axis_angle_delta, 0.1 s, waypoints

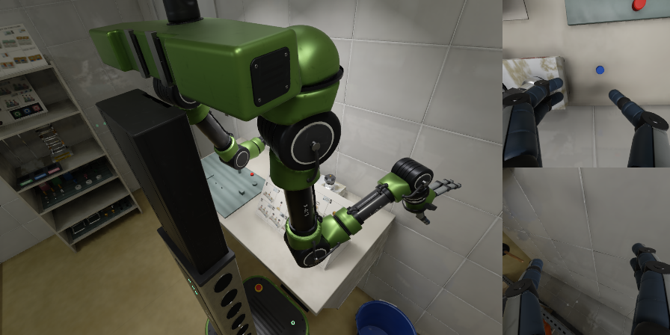R 539 -436 294, 78 -37 -50, 51 -9 86, 126, tips 0 -75 146, 12 74 147, -12 74 147. L 584 315 128, -2 -5 -100, 17 98 -5, 67, tips 0 43 145, 12 -42 146, -12 -42 147. Base. Camera -224 -472 939, 48 63 -61, 73 -67 -12

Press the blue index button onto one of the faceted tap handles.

right position: 0.0 -0.1 0.0; thumb: 0.0 0.0 0.0; index: 0.0 0.0 0.0; middle: 0.0 0.0 0.0
left position: -0.1 2.8 -6.0; rotation: 0.05 -0.02 1.00 3.2; gripper: 6.7; thumb: 0.0 0.0 0.0; index: 0.0 0.0 0.0; middle: 0.0 0.0 0.0
base: 0.0 0.0 0.0
